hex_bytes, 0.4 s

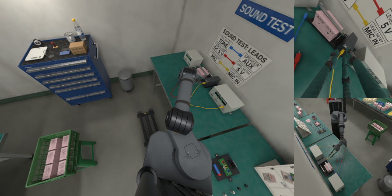R 539 748 670, 82 49 30, 46 -87 16, 30. Base. Camera 849, 0 85 53, 100 0 0

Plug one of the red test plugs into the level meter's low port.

9996AF5D8826B0D63BC41800800800
